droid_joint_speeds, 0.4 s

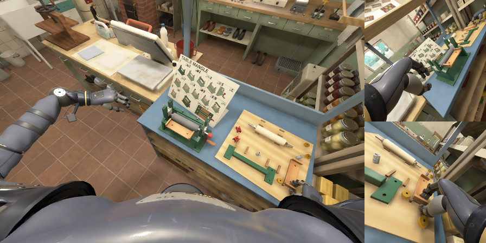R joints -38 0 49 99 71 -25 -47, 206 -538 29, 31 -12 -94, 78 -54 33, 20, tips 15 29 124, 24 64 125, 7 65 126, -10 40 66, -21 40 59. L joints 9 62 -15 95 121 -58 -73, 481 301 250, 18 -40 -90, -37 82 -43, 20, tips 15 -30 125, 24 -64 126, 7 -64 126, -10 -40 66, -22 -39 59. Torso joints 910. Base. Camera 119 4 747, 52 3 -85, 6 -100 0

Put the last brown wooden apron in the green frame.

[-0.07, 0.05, -0.09, -0.01, 0.04, 0.11, 0.03, 0.79, 0.000, 0.000, 0.000, 0.000, 0.000, 0.000, 0.000, 0.000, 0.000, 0.000, 0.000, 0.000, 0.002, -0.003, 0.003, 0.01, 0.00, 0.00, -0.01, 0.00, 0.00, 0.00, 0.79, 0.000, 0.000, 0.000, 0.000, 0.000, 0.000, 0.000, 0.000, 0.000, 0.000, 0.000, 0.000, 0.000, 0.000, 0.000, -0.001, 0.000, 0.000, 0.000]
